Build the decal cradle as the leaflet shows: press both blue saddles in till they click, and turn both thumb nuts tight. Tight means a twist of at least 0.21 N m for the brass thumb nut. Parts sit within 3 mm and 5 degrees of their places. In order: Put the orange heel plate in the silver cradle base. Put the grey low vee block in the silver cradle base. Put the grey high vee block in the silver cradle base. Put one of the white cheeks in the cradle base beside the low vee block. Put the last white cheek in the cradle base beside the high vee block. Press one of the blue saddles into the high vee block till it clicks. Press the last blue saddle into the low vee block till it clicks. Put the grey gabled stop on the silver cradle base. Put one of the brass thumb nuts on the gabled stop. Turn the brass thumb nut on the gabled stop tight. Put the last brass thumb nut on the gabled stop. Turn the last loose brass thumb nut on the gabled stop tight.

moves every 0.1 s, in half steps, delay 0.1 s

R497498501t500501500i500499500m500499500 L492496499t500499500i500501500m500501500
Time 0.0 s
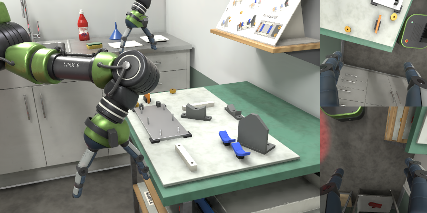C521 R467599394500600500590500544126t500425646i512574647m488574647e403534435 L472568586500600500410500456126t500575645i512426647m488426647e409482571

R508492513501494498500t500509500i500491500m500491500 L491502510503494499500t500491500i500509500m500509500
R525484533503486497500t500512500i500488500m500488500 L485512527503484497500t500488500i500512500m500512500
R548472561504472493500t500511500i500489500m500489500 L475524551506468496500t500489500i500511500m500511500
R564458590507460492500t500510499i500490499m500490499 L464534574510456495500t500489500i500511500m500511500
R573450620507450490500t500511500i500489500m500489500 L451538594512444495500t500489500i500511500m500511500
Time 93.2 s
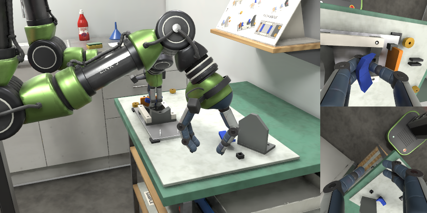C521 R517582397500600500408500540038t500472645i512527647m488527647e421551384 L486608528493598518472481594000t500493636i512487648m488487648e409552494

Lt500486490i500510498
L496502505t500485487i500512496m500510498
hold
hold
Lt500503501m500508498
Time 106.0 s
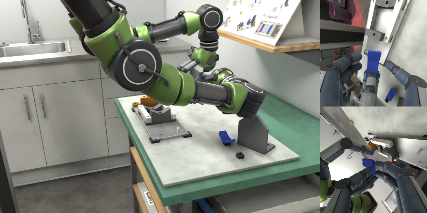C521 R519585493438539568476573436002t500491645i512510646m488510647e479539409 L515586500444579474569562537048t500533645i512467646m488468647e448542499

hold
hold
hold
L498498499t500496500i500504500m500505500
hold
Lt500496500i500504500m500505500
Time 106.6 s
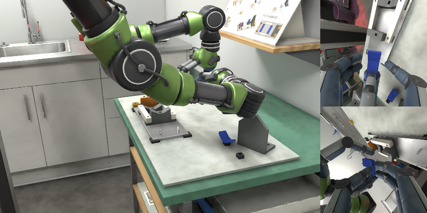C521 R519584493438539568476573436002t500491645i512510646m488510647e479539409 L515585500442577472568564536045t500532645i512469646m488470647e450541499

Lt500496500i500504500m500505500
Lt500496500i500504500m500505500
Lt500496500i500504500m500505500
Lt500496500i500504500m500505500
Lt500496500i500504500m500505500
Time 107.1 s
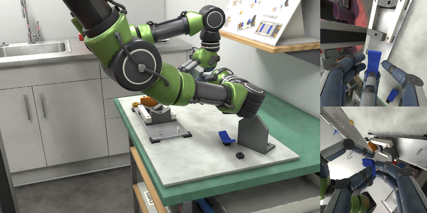C521 R519584493438539568476573436002t500491645i512510646m488510647e479539409 L515585500442577473568564536032t500525645i512475646m488478647e450541499

Lt500496500i500504500m500505500
Lt500496500i500504500m500505500
Lt500496500i500504500m500505500
Lt500496501i500504501m500499500
Lt500501500i500504500
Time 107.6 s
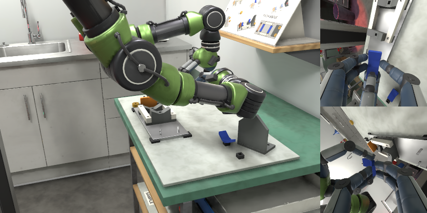C521 R519585493438539568476573436002t500491645i512510646m488510647e479539409 L515585500442577472568564536022t500520645i512481646m488481647e450541499

Li500505500m500499499
Lt500496499i500503499m500504499
Lt500487496i500508497m500510497
Lt500481493i500512495m500515495
Lt500480492i500515494m500516495
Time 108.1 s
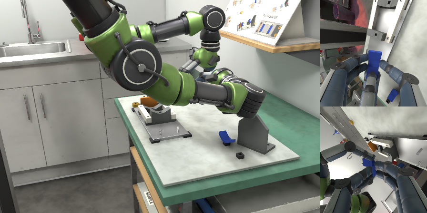C521 R519584493438539568476573436001t500491645i512510646m488510647e479539409 L515585500442577473568564536019t500519645i512482647m488482646e450541499

Rt500512495i500489495 Lt500482492
hold
Rt500509496i500492496m500491496 Lm500515494
Rt500503499i500497499m500497499
Rt500499500i500501500m500501500
Rt500498500i500502500m500502500
Rt500497500i500503500m500503500
Rt500496500i500504500m500504500
Rt500490500i500509500m500508500
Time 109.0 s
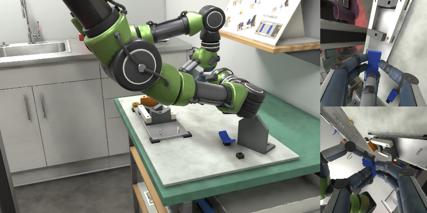C521 R519584493438539568476573436006t500489645i512512646m488512647e479539409 L515585500442577472568564536018t500518645i512483646m488482646e450541499

Ri500506501
Rt500494500
hold
R499498497i500501500
R502494492
R509492486
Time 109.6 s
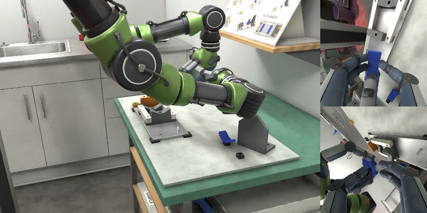C521 R519584493438539568476573436023t500479645i512520647m488520647e479539409 L515585500442577472568564536018t500518645i512483646m488482646e450541499

R516486478
R524482470 L496500499500498500500
R533476462 L491502501504488495500
R539476458499498496500 L482506505506472489500
R535482469502494475500 L468512507512452483500
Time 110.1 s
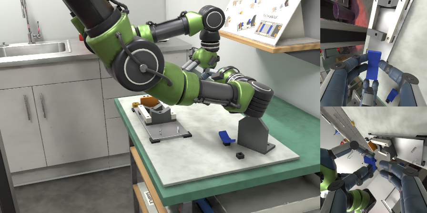C521 R524582488438539568476573436023t500479645i512520647m488520647e481539407 L515586500443577472568563538018t500518645i512483646m488482646e449541499

R530490486503490451500 L458518507516434476500
R524498503507484425500 L449520509523424474500
R526504510510480409500 L446522510527418475500
R528506511513476399500 L445524508530416478500
R533504508514476397500 L446526506531414481500
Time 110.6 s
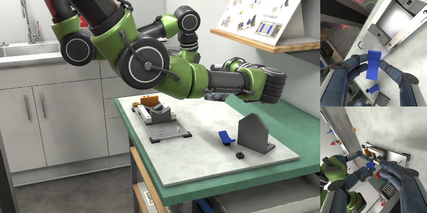C521 R531581485452558566510578438023t500479645i512520647m488520647e483538407 L507590502473589463550546573018t500518645i512483646m488482646e429549498

R534502505516474398500 L446526506534414486500
R534500498515470400500 L449526507537414491500
R532498493515468402500 L452524506537418495500
R529498488515466402500 L457524503534426498500t500483493m500516493
R523496482514462404500 L468526502525446502500
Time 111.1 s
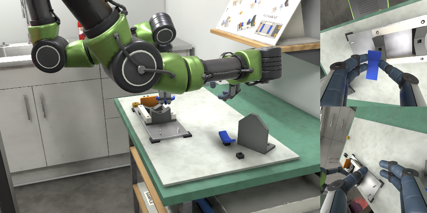C521 R540582486490573567574551455023t500479645i512520647m488520647e479540407 L497596504502598480497520598018t500518645i512483646m488482646e411552494

R516496478513460406500 L479530500514466502500
R507496471511456407500 L487524500508484502500
R500496466508454410500
R489498461507450412500
R482500457504448415500
